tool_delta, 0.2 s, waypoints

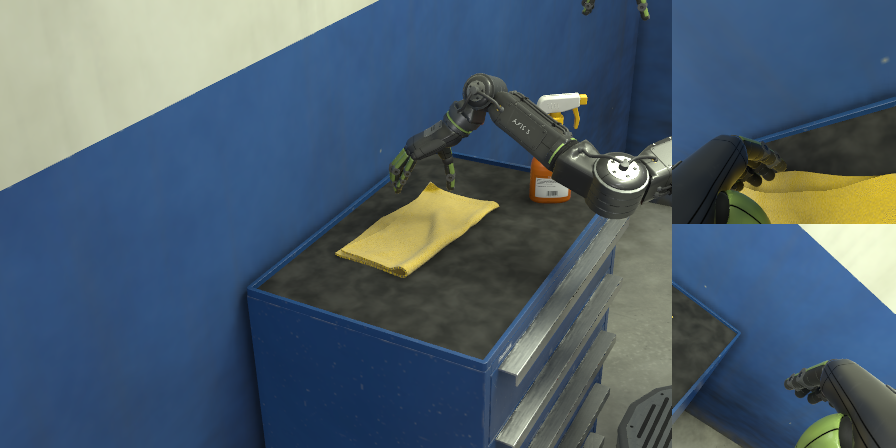R 534 530 1797, 0 100 0, -84 0 54, 96, tips 15 -12 123, 21 106 124, 4 106 125, -13 107 122, -28 104 102. L 128 785 1580, -4 100 2, 99 4 -11, 86, tips 15 4 125, 21 -97 125, 3 -97 126, -13 -98 122, -27 -95 107. Camera 867, -3 48 88, 100 6 0

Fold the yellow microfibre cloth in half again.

R500500500 L488499502499498482509t501506500i500495500m501494500r500494500l499493497
